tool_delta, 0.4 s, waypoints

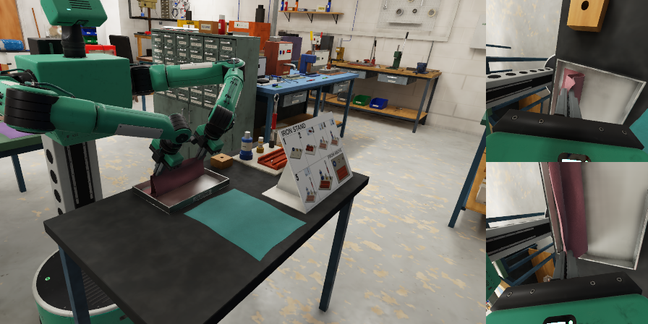R -265 481 982, -40 86 31, 71 51 -49, 2. L -141 479 1135, -40 86 33, 67 51 -54, 2. Base. Camera 1404, 2 40 92, 100 -6 0

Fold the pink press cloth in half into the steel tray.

R496555513506500505499 L500555513505500500498 B500500500
